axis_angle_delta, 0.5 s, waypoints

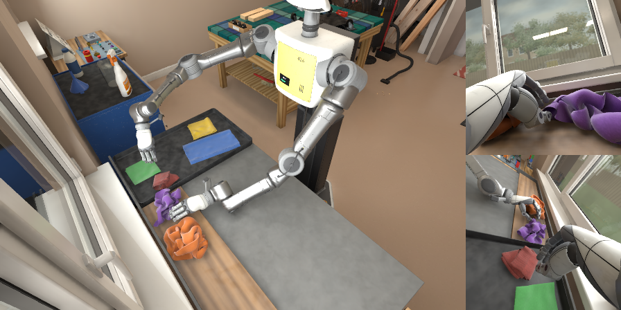R 777 -250 143, 2 4 -100, 47 88 5, 6, tips 17 39 134, 25 62 135, 6 61 135, -12 62 131. L 831 29 51, 77 -31 -56, -64 -29 -71, 19, tips 16 -33 134, 24 -69 135, 7 -68 135, -11 -69 131. Base. Camera 945 738 1061, -37 -59 -72, -81 59 -7

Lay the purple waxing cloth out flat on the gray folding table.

right position: 0.0 0.0 0.0; rotation: -1.00 -0.05 -0.06 0.1; gripper: 0.6; thumb: 0.0 0.0 0.0; index: 0.0 0.0 0.0; middle: 0.0 0.0 0.0; ring: 0.0 0.0 0.0
left gripper: 0.3; thumb: 0.2 -0.8 0.0; index: 0.0 0.7 0.0; middle: 0.0 1.0 0.0; ring: 0.0 1.0 0.0
base: 0.0 0.0 0.0
